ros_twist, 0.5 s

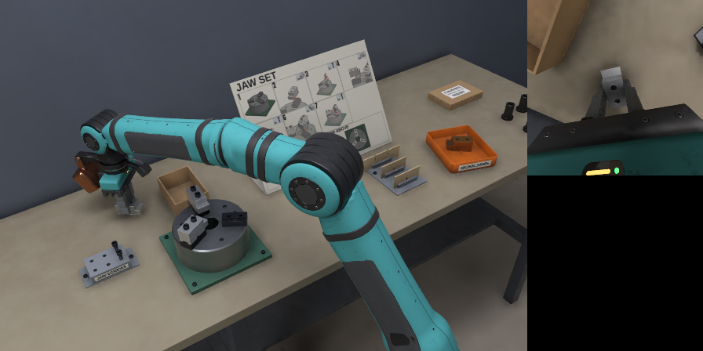R 883 165 25, 0 0 -100, -54 84 0, 30. Camera -68 611 858, 56 -55 -62, -74 -67 -7

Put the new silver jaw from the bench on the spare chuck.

twist: {linear: {x: 0.001, y: -0.001, z: 0.130}, angular: {x: 0.00, y: 0.00, z: 0.00}}
gripper: {position: 0.000}
